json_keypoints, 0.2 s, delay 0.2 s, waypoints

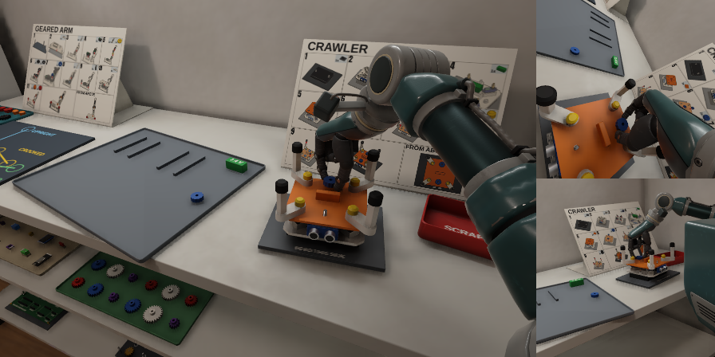R 593 17 82, 0 -1 -100, 37 93 -1, 15, tips 15 26 124, 16 66 126, 7 45 63, -10 42 56, -22 41 51. Camera 171 -230 377, 62 59 -53, 68 -73 -1
{"arm": {"points": [593.7, 17.9, 201.8, 586.8, 0.8, 82.0, 599.6, 33.1, 81.7], "thumb": [15.4, 25.8, 124.5], "index": [16.2, 65.8, 125.6], "middle": [6.8, 45.3, 62.6], "ring": [-10.0, 42.4, 55.9], "little": [-21.8, 41.4, 50.8]}}

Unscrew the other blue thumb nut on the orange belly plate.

{"arm": {"points": [593.9, 17.3, 202.4, 575.0, 10.4, 82.6, 611.1, 24.2, 82.3], "thumb": [15.5, 23.8, 124.5], "index": [15.9, 67.9, 125.5], "middle": [6.8, 43.9, 66.6], "ring": [-10.0, 41.4, 57.9], "little": [-21.3, 39.9, 52.8]}}
